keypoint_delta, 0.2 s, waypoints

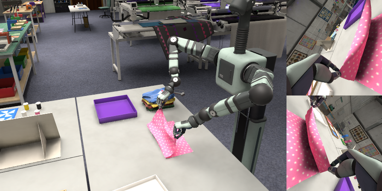R 91 771 1401, -29 95 -9, -66 -27 -70, 0, tips 12 35 104, 14 43 105, 5 38 52, -8 36 46. L 157 772 1078, -29 95 -10, 94 27 -19, 0, tips 13 -34 104, 14 -44 104, 6 -38 53, -8 -36 47. Base. Camera 893, -1 44 90, 100 3 0

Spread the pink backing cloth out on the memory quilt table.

R513510504506502502506502502t502511496i501488495m500500500r500500500 L514511504499501499499500499t501488495i502511495r500501501 B500500500
